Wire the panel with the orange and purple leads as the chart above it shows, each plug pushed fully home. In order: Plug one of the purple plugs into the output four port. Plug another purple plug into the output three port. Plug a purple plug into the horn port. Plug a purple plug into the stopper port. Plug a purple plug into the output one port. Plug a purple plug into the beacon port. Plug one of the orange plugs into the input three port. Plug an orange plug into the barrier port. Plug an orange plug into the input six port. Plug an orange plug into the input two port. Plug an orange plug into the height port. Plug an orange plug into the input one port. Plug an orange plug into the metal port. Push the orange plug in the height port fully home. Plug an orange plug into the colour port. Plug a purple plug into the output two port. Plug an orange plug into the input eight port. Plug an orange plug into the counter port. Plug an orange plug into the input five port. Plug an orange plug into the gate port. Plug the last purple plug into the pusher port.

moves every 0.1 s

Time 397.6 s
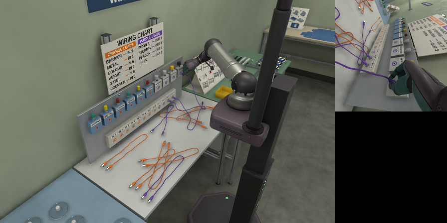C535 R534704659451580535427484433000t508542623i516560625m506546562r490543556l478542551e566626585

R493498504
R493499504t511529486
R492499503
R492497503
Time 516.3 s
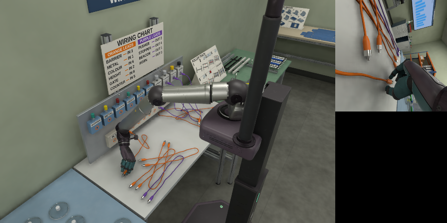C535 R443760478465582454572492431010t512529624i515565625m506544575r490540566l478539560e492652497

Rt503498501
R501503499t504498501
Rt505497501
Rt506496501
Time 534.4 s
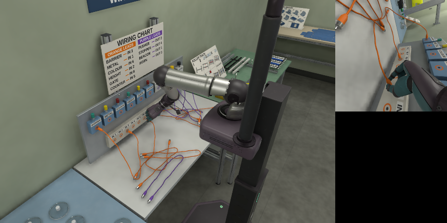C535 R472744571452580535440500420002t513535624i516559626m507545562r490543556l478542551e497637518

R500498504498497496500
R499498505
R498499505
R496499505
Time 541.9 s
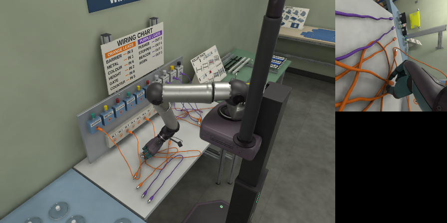C535 R472760506445582519457493410005t512532624i515562626m506544574r490540566l479540559e490642486

Ri501494500
Rt504505499i501494498
Rt505514495i503486494m500500497r500500498l500500498
Rt505523491i504477490r500500497
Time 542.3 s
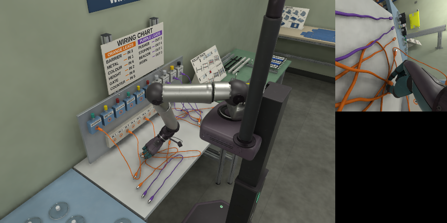C535 R471760506445581519457492410003t512534624i516559625m506544574r490540565l479540559e490642486

Rt506525490i505476489m500500497l501500497
Ri503476489m500500497r500500497
Rm500500497r500500497l501501498
Rm500500497l500500498
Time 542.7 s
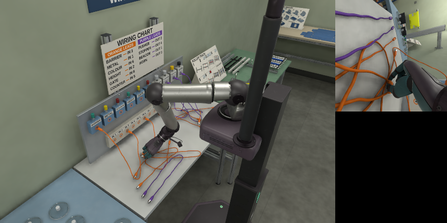C535 R471760506445581519457492410001t512535623i516559625m506544569r490540562l479540556e490642486

Rm500500497r500500497l500500498
hold
R502500501i505476489m500500497r500501497l500501498
R503491500
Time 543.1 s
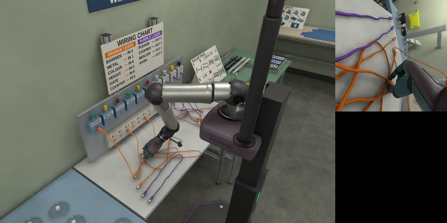C535 R471760506445581519457492410001t512535623i516559625m506544566r490540559l479540553e490642486

R503479499m500500497l500501498
R501462499502502500500t505522492i504478491r499501498
R496450501504504499500t504514496i503485495m500501498e503450479
R485447509510510497500t503511497i502489496l500501499e508442469
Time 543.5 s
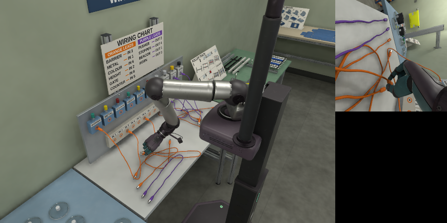C535 R471750506446581521455494411002t514535624i517559626m506544563r490541556l478541551e490632483

R473452518516516494500r500502499e513439458
R461467524520521491500t502512496i501487495
R455481526521523490500t502515495i502485495
R457495524517519491500t502518493i503482493
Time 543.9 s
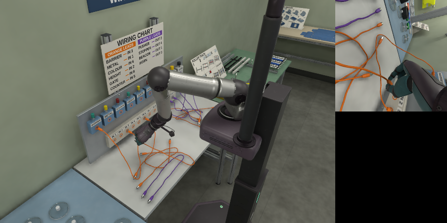C535 R460738514460579547439516423003t514535624i516559625m506545563r490543556l478542551e495615470

R462504523512513494500t502520493i503480492
R468510523506507497500t502522491i503477490
R472513523503503498500t503524490i504475488
R478513519
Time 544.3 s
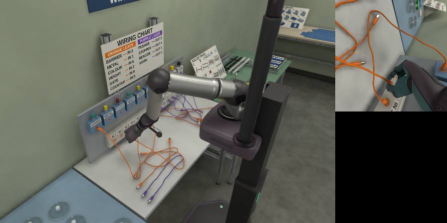C535 R448740522471575560431527433001t513536623i519559626m506545563r490543556l478542551e494617469

R483511515
R488507510t506523491i503475489
R492503506t506518494i503481493
R495501504t505510497i501489496
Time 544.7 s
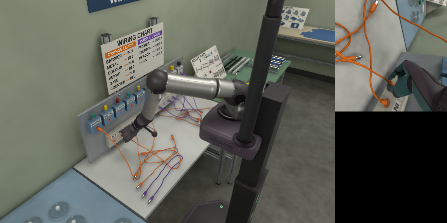C535 R443743526472575560431528433002t513535624i517559626m506545563r490543556l478542551e493620474

R497500502500500501500
Rt503511497
Rt501511497
hold
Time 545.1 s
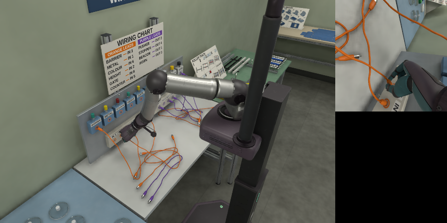C535 R441744527471575560431527433003t515534624i516559625m506545563r490543556l478542551e493621474

hold
R499499502500496501500
R497499504501493501500
R495499505501493501500
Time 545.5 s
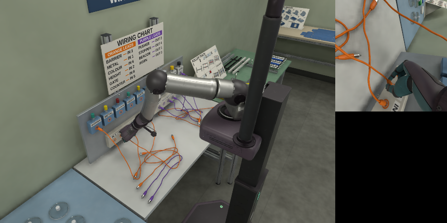C535 R441744527469574559433527431003t515534624i516559625m506545563r490543556l478542551e492621475

R495499505
R495499504t500512496
R497499503
R498499503
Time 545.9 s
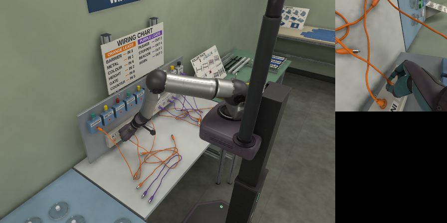C535 R439744529466574559436528428003t514535624i516559625m506545563r490543556l478542551e492622477

R498499502
Rt500514495i503485495
R499499502t499516494i503483494
Rt499519493i503481492
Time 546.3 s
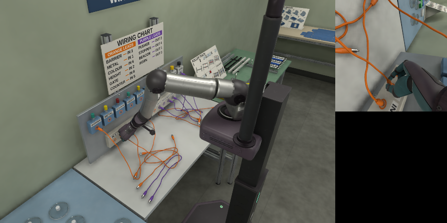C535 R438744529466574559436527428002t515535624i517559626m506545563r490543556l478542551e492622477

Rt500521492i503478491
Rt500523491i504476490
Rt500524490i504475489
R500499501500499501500i502476489
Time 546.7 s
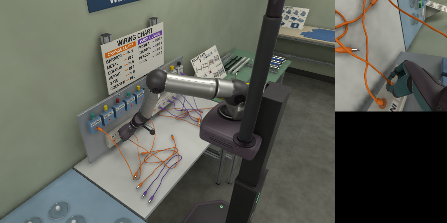C535 R438744529466574559436527429002t514535624i518558626m506545563r490543556l478542551e492622478

R499500502500497501500e499505499
R498500504501497501500e499505499
R497499505
R496497505
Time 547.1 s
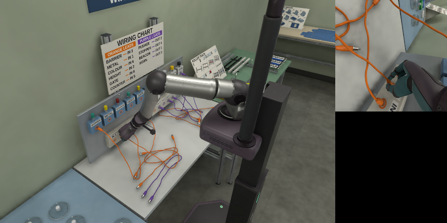C535 R438744529465573558437528427001t514535624i518558626m506545563r490543556l478542551e492623477

R495498507
R494499507
R493500506
R492498505
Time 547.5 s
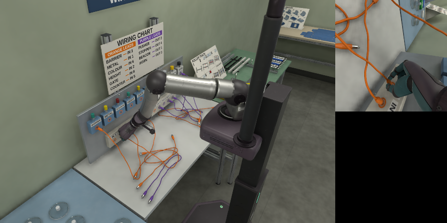C535 R437744530464573558438528427001t514535624i518558626m506545563r490543556l478542551e492623478

R493497505
R494496506
R495498507
hold
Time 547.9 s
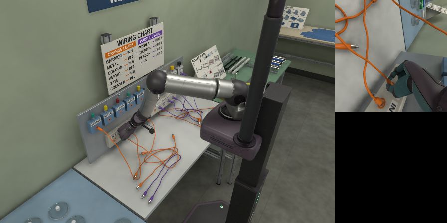C535 R437744530465573558438528427001t515536624i518558626m506545563r490543556l478542551e492623479

Rt503524490
R496498505
R498499503
R499499502
hold
R499499503500500501500
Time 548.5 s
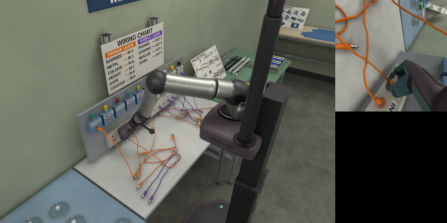C535 R437744530464573558438528427001t516535624i518558626m506545563r490543556l478542551e492623479

hold
R499499503
hold
Rt501518493i501481492
Rt500506498i500493498
R498499503t500499500i501501500
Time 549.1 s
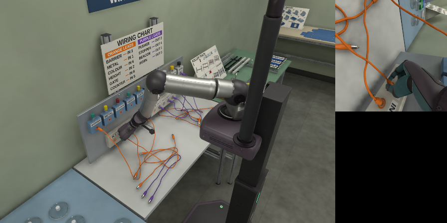C535 R437744530464573558438527427002t515534624i516558625m506545563r490543556l478542551e492623479

Rt501497500i501503500
Rt500496500i501505500
Rt500494500i499506500m500499505r500498504l500498504
Rt499496501i498505500m500499506l500499503
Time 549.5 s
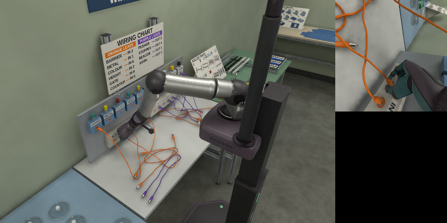C535 R436744531464573558437527427009t516530624i517564626m506545564r490542556l478542551e492623479

Ri498502500m500500506r500498507l501498506
Rm500500503l500500503
R502499500m500500502r500500504l500500503
R503498500m500500502r500500502l500500502
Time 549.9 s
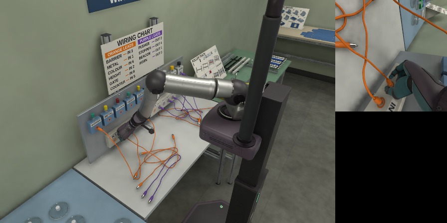C535 R436744531464573558437527427013t515528625i516566626m507544570r490541563l478540557e492623479

R507491497m500500502r500500502
R512484493500499500500m500500502r500500502
R522476488498493501500m500500502l501500501
R531473485496486502500m500500502
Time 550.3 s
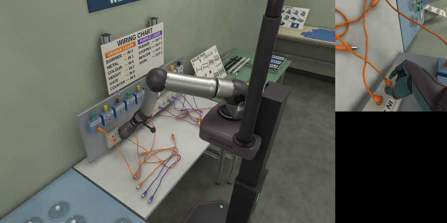C535 R439739529463573557439527425012t515528625i516566626m507544572r490541565l478540558e493619477

R537478487494476502500l500499501
R538487490491469502500m500500502l500499501e501494525
R537495493490464501500
R536499495489462500500
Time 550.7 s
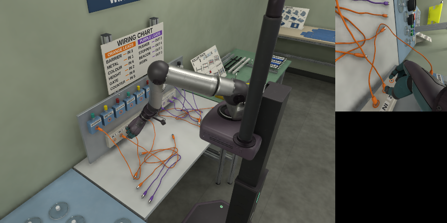C535 R450734524446576536465519408012t515528625i516566626m507544574r490541566l479539560e494614484

R535500495488461499500
R535499497488461497500
R533501497488461496500
R531503498489461495500
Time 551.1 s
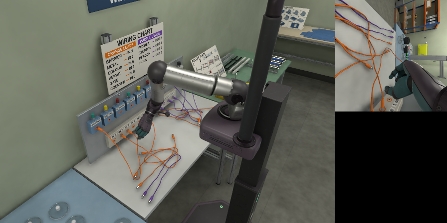C535 R461734521439579499510506401012t515528625i516566626m507544575r490541566l479539560e493620495

R529510497490461494500
R527517497492462494500
R522525497494468494500
R516530498496476496500
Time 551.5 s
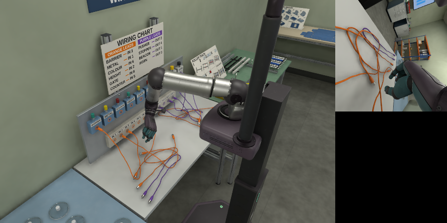C535 R470739519452581467551495414012t515528625i516566626m507544575r490541566l479539560e492632500

R510530499498486497500
R506526499499492499500e501528503
R503516499e500520501
R502508500e500511499
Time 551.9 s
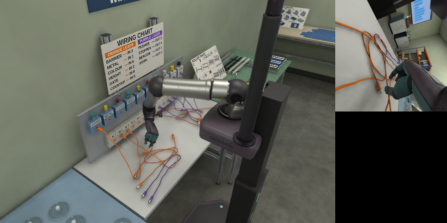C535 R473748518460582459562492422012t515528625i516566626m507544575r490541566l479539560e492642502

Re500504499
hold
hold
hold
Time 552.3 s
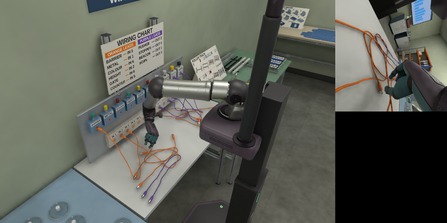C535 R473749518460582459562492422012t515528625i516566626m507544575r490541566l479539560e492643502

R500506500
R498514500
R495521499
R493523497
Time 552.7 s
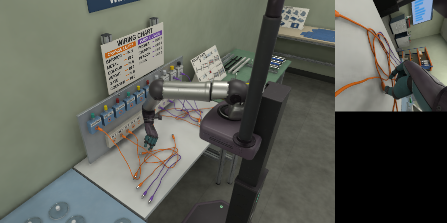C535 R472754518460582459563492422012t515528625i516566626m507544575r490541566l479539560e492646503

R491521495
R490517492
R489513491
R490509492
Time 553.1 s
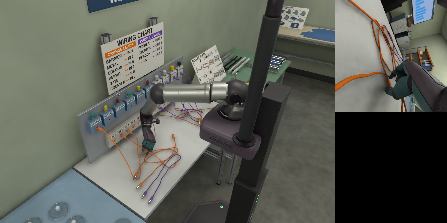C535 R468760515460582459562492422012t515528625i516566626m507544575r490541566l479539560e493652503

R494506495
R497503497t501500500
Rt503499500
hold
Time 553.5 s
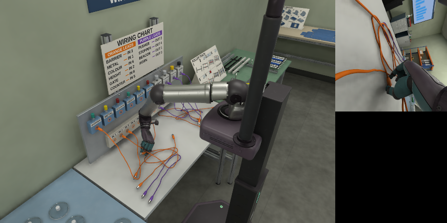C535 R466760514459582459562492422010t512530624i516566626m507544575r490541566l479539560e493653503

Rt504498500
Rt505498501
Rt503503501i500494500
hold
Rt502504501i500494500
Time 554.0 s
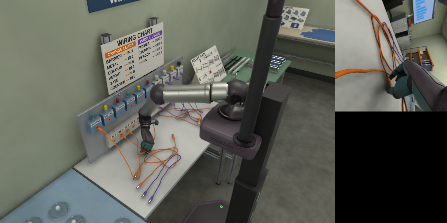C535 R466760514459582459562492422007t512531625i515561626m507544575r490541566l479539560e493653503

Rt503506500i501493500
Rt503506498i501494498
Rt504517495i503483494m500500497r500500498l500500498
Rt506527490i505474489r500500497l501500497
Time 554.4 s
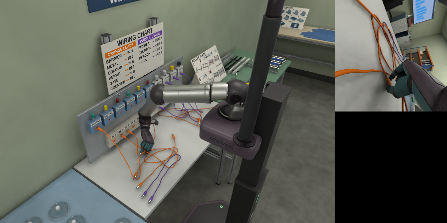C535 R466760514459582459562492422003t512533624i516558625m507544573r490541565l478539559e493653503

Rt506529489i505473488m500500497
Rm500500497r500500497l501501497
Rm500500497r500500497
Rm500500497l501500498
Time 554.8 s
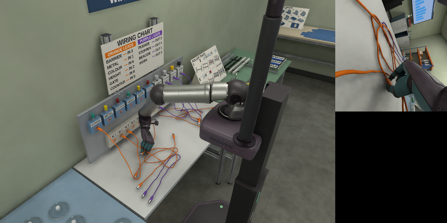C535 R466760514460582459562492422002t511534624i516557626m507544569r490540561l479540555e493653503

Rm500500497r500500497l500500498
hold
Rm500500497r500501497l500500498
R503501502t507530487i506472486m500500497l500501498
R510500508t507532486i506470485m500500497r500501498
R519496515500501500500i506469484m500500497
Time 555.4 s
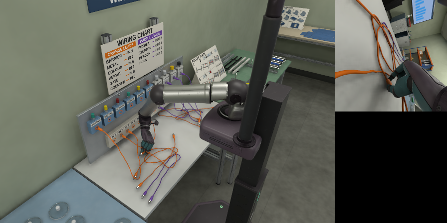C535 R467760514460582459562492422002t510534624i516557626m507544565r490541557l479540552e493653503

R528485523501505500500t508532486m500501498r499501499l500501499
R532471526501510501500
R530454524501520502500t509526491i503477490r499501499l500501499
R524443519501529502500t510521493i503482492r500501499
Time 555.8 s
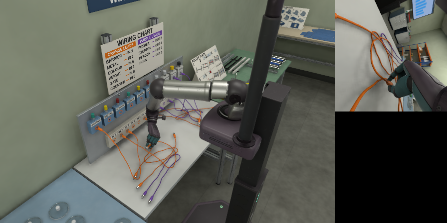C535 R476753523455582464554493416001t506534624i518554625m507545563r490542556l478542551e493645506

R516433515502536502500t510516496i501487495
R510428513502539501500t510518495i501486494
R505426513502541501500t511522493i503483492e511425488
R502428512502542501500t509518495i502487495
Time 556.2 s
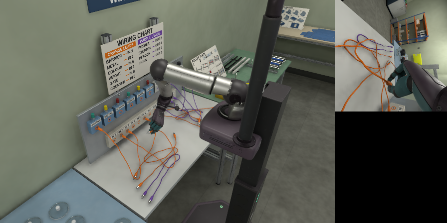C535 R479729529443581490512496401002t507533624i517555625m507545563r490543556l478542551e495619505

R499431511503541501500t509517495
R496435510503539501500
R491447511502532500500
R486461514501525500500t507520494i502482493
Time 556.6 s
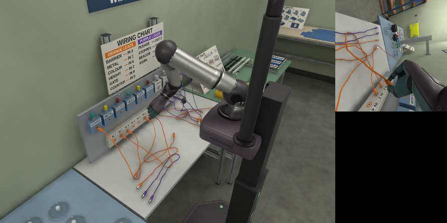C535 R478707534444581520466499406002t509534624i517556626m507545563r490543556l478542551e503596496

R480477518501516500500t506517495i502485494e508484487
R476488521501509500500e501498495
R473496523501504500500t506516495e496508502
R472501523
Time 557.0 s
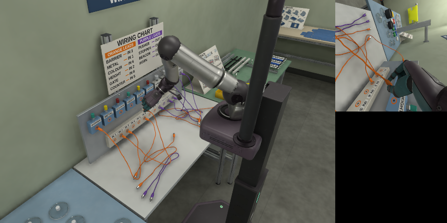C535 R470701541448581528453500412002t509534624i516556626m507545563r490543556l478542551e504592493

R473503523
R475504522500500501500
R479504518t505517495
R484504513
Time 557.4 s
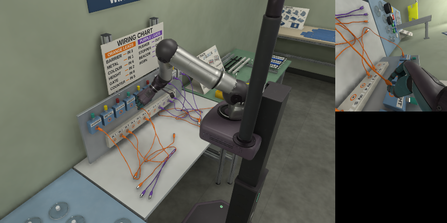C535 R460702548448581528452500412002t509533624i516556626m507545563r490543556l478542551e502597497

R489503508
R494501505
R497500503t504516495i503485494
R498499502
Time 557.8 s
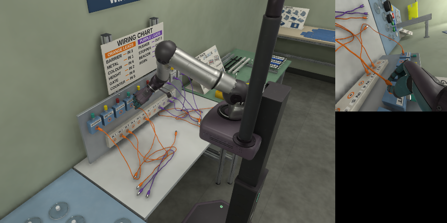C535 R457703550448580528452500412002t508534624i516556626m507545563r490543556l478542551e502599499

R499499502
hold
R501500501
hold
